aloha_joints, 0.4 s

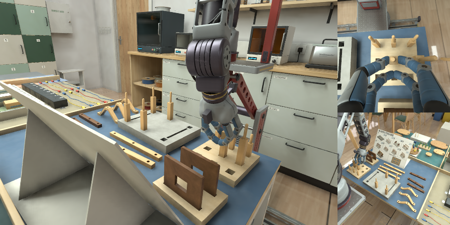R joints -26 58 99 17 47 -76, 612 252 90, -44 2 -90, 4 100 0, 11, tips 18 -13 146, 18 14 146, -18 5 143, -18 -5 143. Torso joints 520. Base. Camera 1093 470 356, -70 -62 -36, -67 74 3
[-0.457, 1.016, 1.736, 0.292, 0.815, -1.322, 0.09, 0.018, -0.013, 0.146, 0.018, 0.014, 0.146, -0.018, 0.005, 0.143, -0.018, -0.005, 0.143, 0.520, 0.000, 0.000, 0.000]

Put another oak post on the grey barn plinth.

[-0.457, 1.001, 1.744, 0.290, 0.822, -1.319, 0.00, 0.018, 0.012, 0.132, 0.018, -0.023, 0.124, -0.018, -0.022, 0.125, -0.018, 0.023, 0.125, 0.520, 0.000, 0.000, 0.000]
